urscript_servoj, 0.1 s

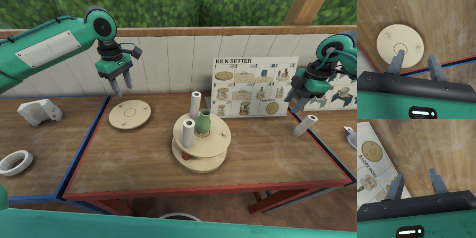R joints 106 67 -95 101 -82 98 -50, 558 -418 1007, 0 0 -100, -100 9 0, 54. L joints 100 48 -80 105 101 -104 -52, 554 237 1054, 0 0 -100, -93 36 0, 50. Torso joints 555. Base. Camera 135 4 1346, 68 4 -73, 6 -100 0
servoj([1.8427, 1.1627, -1.6525, 1.7617, -1.4343, 1.7109, -0.8803]) # right
rq_move(131) # right
servoj([1.7425, 0.8346, -1.4005, 1.8309, 1.7565, -1.8228, -0.9128]) # left
rq_move(138) # left
set_torso([0.555])
set_base([0.000, 0.000, 0.0000])

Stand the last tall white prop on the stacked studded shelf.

servoj([1.8137, 1.2294, -1.6488, 1.6781, -1.4795, 1.7090, -1.0321]) # right
set_base([0.000, 0.000, -0.0003])
